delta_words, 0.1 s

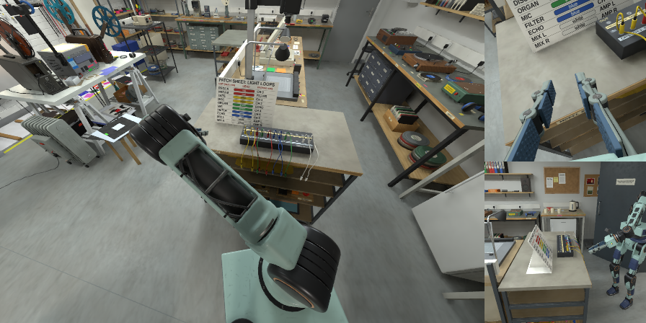R -221 565 694, 35 56 75, 91 1 -42, 34. Base. Camera 1588, 0 76 65, 100 0 0

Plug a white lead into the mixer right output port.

R right 44 up 14 away 43 tipnear 4 ccw 3 tipleft 1 open 4 B500500500
